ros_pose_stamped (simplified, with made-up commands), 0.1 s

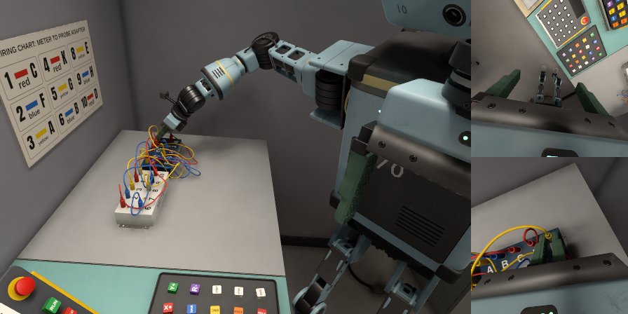R 289 -764 71, 39 -48 -79, -77 -64 0, 11. L 486 117 416, 0 -1 -100, 0 -100 1, 110. Base. Camera 696 134 587, -56 -63 -53, -77 63 7
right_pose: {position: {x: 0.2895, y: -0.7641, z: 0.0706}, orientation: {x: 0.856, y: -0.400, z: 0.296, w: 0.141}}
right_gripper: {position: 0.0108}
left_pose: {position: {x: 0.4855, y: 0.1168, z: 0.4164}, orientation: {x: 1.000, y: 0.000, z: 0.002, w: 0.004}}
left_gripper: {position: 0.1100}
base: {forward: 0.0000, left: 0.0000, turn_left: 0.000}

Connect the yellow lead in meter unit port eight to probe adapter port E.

right_pose: {position: {x: 0.2872, y: -0.7638, z: 0.0566}, orientation: {x: 0.868, y: -0.379, z: 0.294, w: 0.129}}
right_gripper: {position: 0.0000}
left_pose: {position: {x: 0.4862, y: 0.1153, z: 0.4166}, orientation: {x: 1.000, y: 0.000, z: 0.002, w: 0.003}}
base: {forward: -0.0001, left: 0.0001, turn_left: 0.000}
